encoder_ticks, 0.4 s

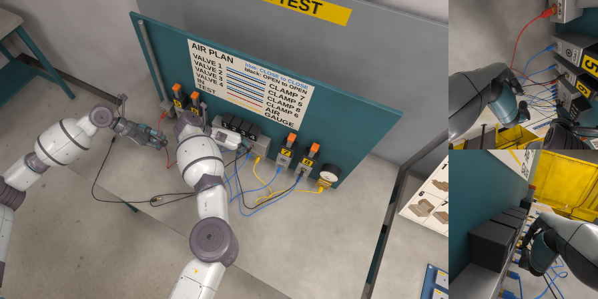R joints 121 1 -103 49 48 -109 138, 970 -52 930, 32 -28 -90, -1 -96 30, 0, tips 22 43 133, 27 72 136, 9 56 78. L joints 89 52 -49 87 111 -70 124, 831 208 977, 20 -98 -3, 0 -3 100, 8, tips 24 -38 133, 26 -79 135, 9 -54 93. Torso joints 372. Base. Camera 467 -288 1949, 40 25 -88, 48 -87 -3
3427,2055,877,2611,2598,808,3619,0,22,43,133,27,72,136,9,56,78,3057,2645,1485,3040,3308,1250,3458,8,24,-38,133,26,-79,135,9,-54,93,372,0,0,2048

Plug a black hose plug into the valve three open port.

3427,2055,877,2611,2598,808,3620,11,24,37,133,26,79,135,9,55,89,3057,2645,1485,3041,3308,1250,3458,8,24,-38,133,26,-78,135,9,-54,92,372,0,0,2048
